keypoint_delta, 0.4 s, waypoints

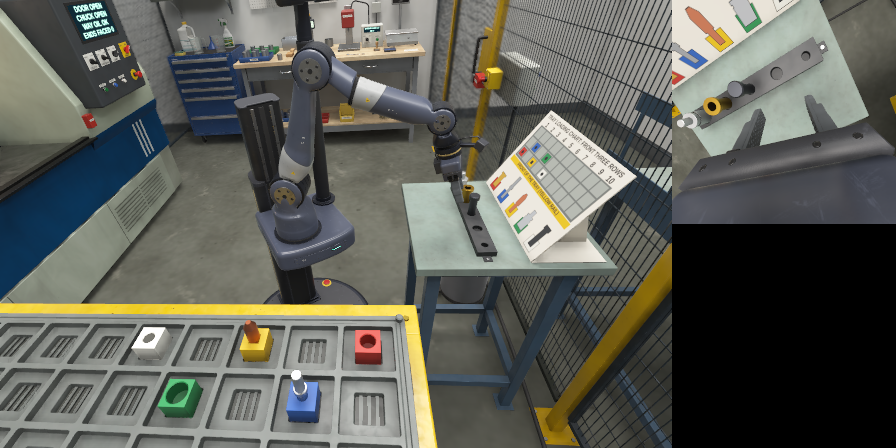R 310 529 800, 32 94 -9, -28 0 -96, 60. Base. Camera 678, -5 61 79, 100 8 0

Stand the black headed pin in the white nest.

R580532557486499520520500514 B500500500
